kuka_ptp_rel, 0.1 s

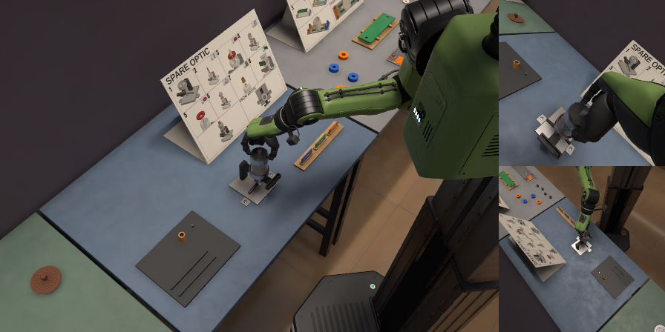R joints -21 24 124 -71 44, 369 -281 165, 2 5 -100, 88 -47 0, 31, tips 11 15 124, 16 77 125, 6 45 63, -10 43 56. Torso joints 941. Base. Camera 484 512 1157, -7 -60 -79, -99 11 0

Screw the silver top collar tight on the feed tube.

PTP_REL {A1 0.32, A2 -0.40, A3 0.00, A4 -0.45, A5 -2.13}
GRIP(34.2)
SET_thumb({thumb_x -0.1, thumb_y -1.7, thumb_z -0.1})
SET_index({index_x 0.0, index_y 1.8, index_z 0.0})
